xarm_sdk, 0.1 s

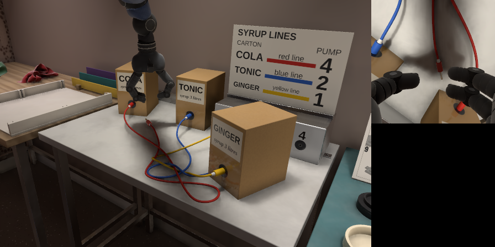R 752 244 964, 10 7 -99, -91 42 -6, 40, tips 0 -32 159, 15 31 160, -15 31 160. Base. Camera 312 -643 1295, 51 76 -40, 84 -55 2
arm.set_servo_cartesian([752.0, 244.0, 963.9, -176.6, 6.3, -114.3])
arm.set_gripper_position(224)
arm.move_thumb(0.0, -31.8, 159.0)
arm.move_index(15.2, 30.8, 160.2)
arm.move_middle(-15.2, 31.1, 160.2)
base.move(0.0, 0.0, 0.0)

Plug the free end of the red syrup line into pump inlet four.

arm.set_servo_cartesian([748.2, 265.8, 941.2, -179.0, 6.4, -103.6])
arm.move_thumb(0.0, -31.9, 159.1)
arm.move_index(15.2, 31.7, 160.3)
arm.move_middle(-15.2, 31.4, 160.2)
base.move(0.0, 0.1, 0.0)
